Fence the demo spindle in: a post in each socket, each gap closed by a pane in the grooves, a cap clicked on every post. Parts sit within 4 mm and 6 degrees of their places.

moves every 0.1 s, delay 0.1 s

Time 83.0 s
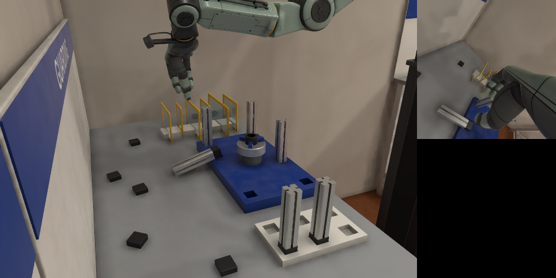C524 R477563483515599506467500595055t519519649i527593650m505593650r484594646e564512481

R500525500e500522500
R501527500e501522500
R500522500e500520500
R500520500e500520500
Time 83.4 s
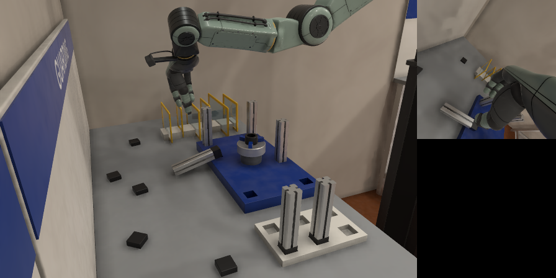C524 R478574483515599506467500595055t519519649i527593650m505593650r484594646e564519481

R500519500e500520500
R500520500e500520500
R500518500e500520500
R500519500e500520500
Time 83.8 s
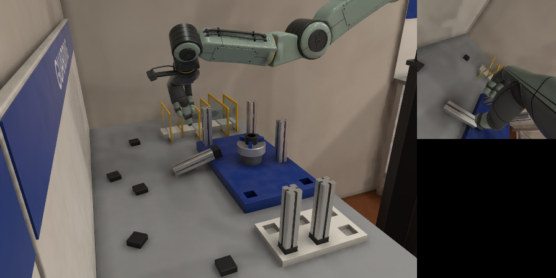C524 R478583483515599506467500595055t519519649i527593650m505593650r484594646e564530481

R500520500e500520500
R500521500e500520500
R500520500e500520500
R500519500e500520500
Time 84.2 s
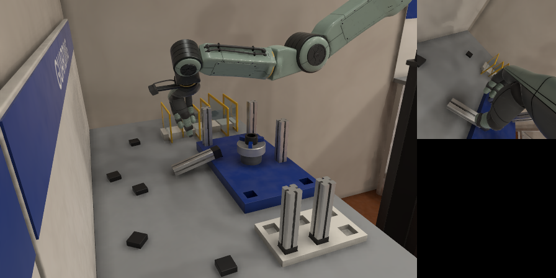C524 R477592483515599506467500595055t519519649i527593650m505593650r484594646e564539481

R500519500e500520500
R500519500e500520500
R500519500e500520500
R500519500e500520500
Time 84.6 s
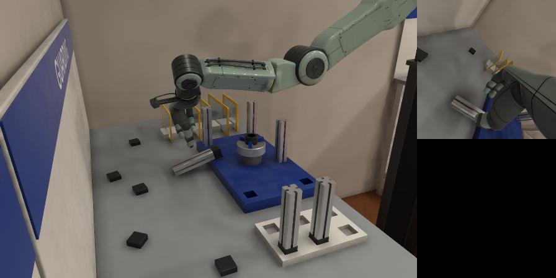C524 R477601483515599506467500595055t519519649i527593650m505593650r484594646e564548481

R500517500e500520500
R500512500e500518500
R500506500e500510500
hold
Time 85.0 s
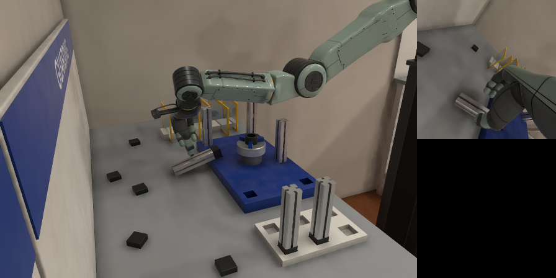C524 R477607483515599506467500595055t519519649i527593650m505593650r484594646e564555481

hold
hold
hold
R499501500500501499500
R497502500500502498500
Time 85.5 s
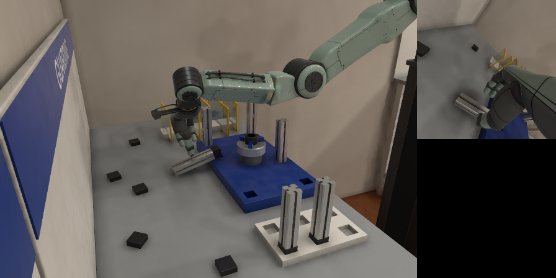C524 R477607483515599506467500595055t519519649i527593650m505593650r484594646e564555481

R496502500501502497500
R496501500
R498501500500500499500
hold
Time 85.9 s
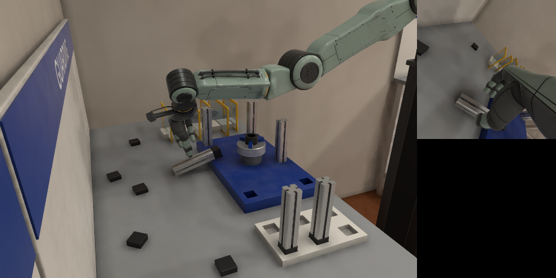C524 R476607483519598506470500595055t519519649i527593650m505593650r484594646e560547480

R500499500500500500500
hold
hold
hold
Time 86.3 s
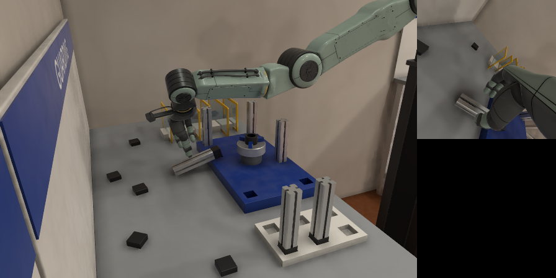C524 R476607483519598506470500595055t519519649i527593650m505593650r484594646e560547480

R500501500
R500502500
hold
R500502500
R500503500e500504500
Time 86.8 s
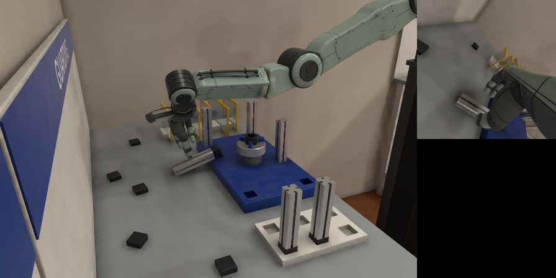C524 R476608483519598506470500595055t519519649i527593650m505593650r484594646e560547480

R500503500e500506500
R500503500e500505500
R500503500e500503500
R501504500e500503500
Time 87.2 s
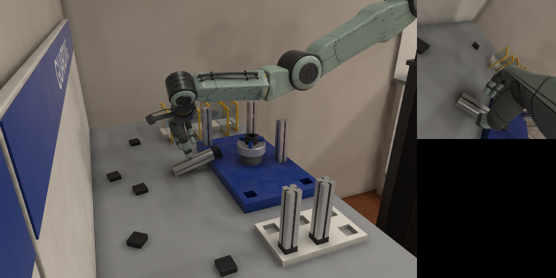C524 R476609483519598506470500595055t519519649i527593650m505593650r484594646e560549480

R501504500e500504500
R500504500e500505500
R500505500e499505500
R500505500e500505500
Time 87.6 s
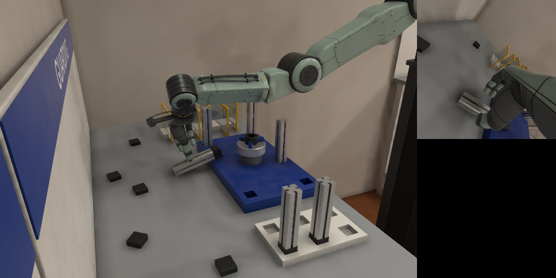C524 R476611483519598506470500595055t519519649i527593650m505593650r484594646e560551480

R500505500e500505500
R500505500e500505500
R500505500e499505500
R500505500e500505500
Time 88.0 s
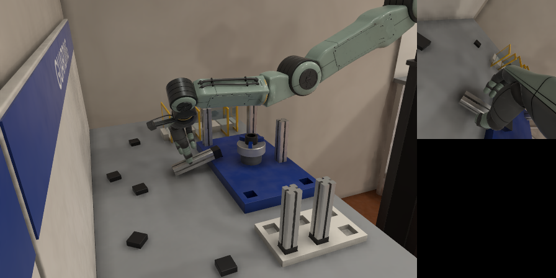C524 R476613483519598506470500595055t519519649i527593650m505593650r484594646e560553480

R500504500e500505500
R500504500e500505500
R500505500e500505500
R500505500e500505500
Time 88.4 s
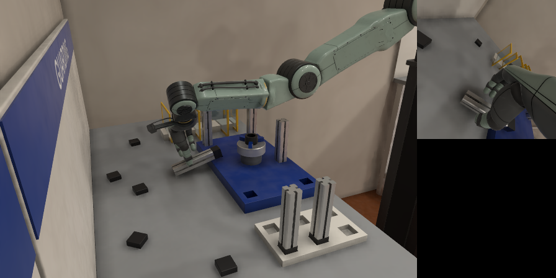C524 R476616483519598506470500595055t519519649i527593650m505593650r484594646e560556480

R500504500e500504500
R500504500e500504500
R500504500e500504500
R500503500e500504500
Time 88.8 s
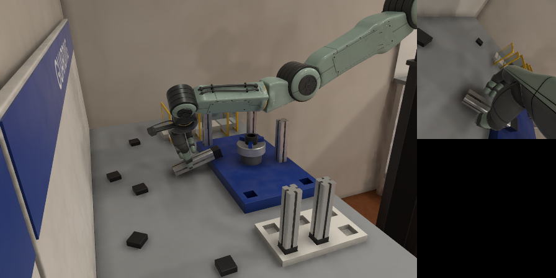C524 R476618483519598506470500595055t519519649i527593650m505593650r484594646e560557480

R500502500e500503500
R500502500e500502500
R500502500e500502500
R500502500
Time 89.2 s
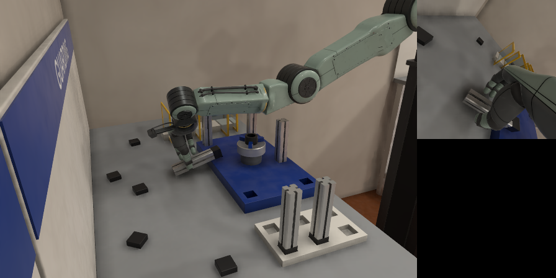C524 R476619483519598506470500595055t519519649i527593650m505593650r484594646e560559480

hold
R500501500
hold
hold
hold
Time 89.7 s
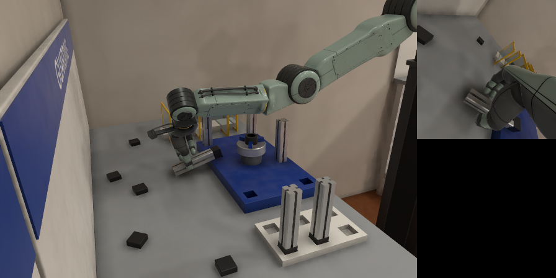C524 R476619483519598506470500595055t519519649i527593650m505593650r484594646e560559480

Rt500505500i500496500m500495500r500496500
Rt500508500i500492500m500492500r500493500
Rt500511500i500489500m500489500r500490500
Rt500511500i500489500m500489500r500489500
Rt500511500i500493500m500494500r500489500
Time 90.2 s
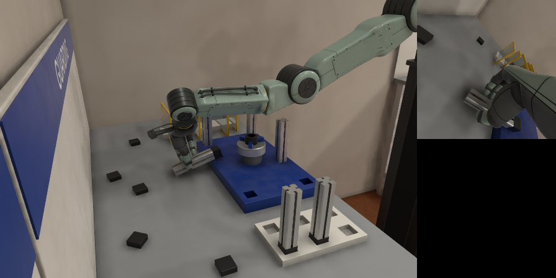C524 R476619483519598506470500595037t520528649i527584650m505584651r484585646e560559480

Rt500504500i500493500m500494500r500494500
Rt500503499i500496499m500497499r500494500
Rt501514495i500490497m500494497r500497499
Rt502526491i500486495m500493496r500496499
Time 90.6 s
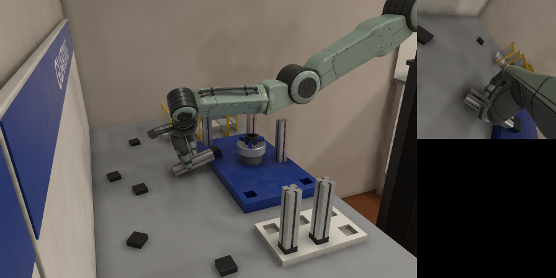C524 R476619483519598506470500595026t520532649i527578650m505578650r484577646e560559480

Rt502528491i500486495m500493497r500496498
Rt502528490i500485495
Ri500484495m501492498
hold
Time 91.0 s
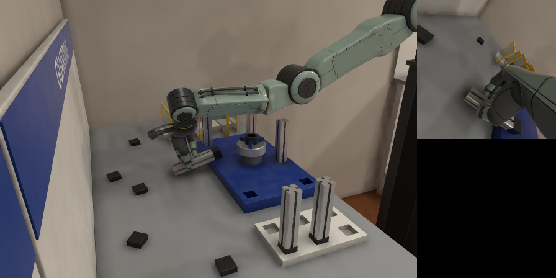C524 R476620483519598506470500595024t520534648i527578650m505577649r484576645e560559480

Rm501492497
hold
Rt501525492i499484495m500493497
hold
R501497500t500524493i499486496r501497499
R501492500e500494500
